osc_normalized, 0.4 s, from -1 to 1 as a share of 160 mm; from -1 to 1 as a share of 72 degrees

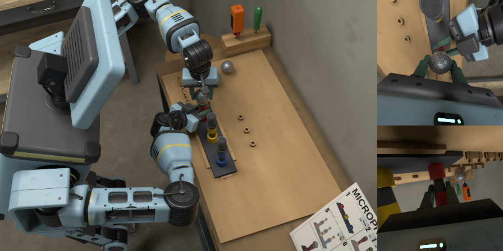R 504 144 77, 69 56 -46, -63 78 -1, 28. L 502 144 158, 2 1 -100, -99 15 -2, 49. Base. Camera 430 -739 1291, 1 56 -83, 99 -11 -6

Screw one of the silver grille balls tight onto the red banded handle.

[0.000, 0.000, 0.000, 0.000, 0.000, 0.000, 0.68, 0.000, -0.001, 0.000, 0.008, 0.004, -0.613, 0.28, 0.000, 0.000, 0.000]
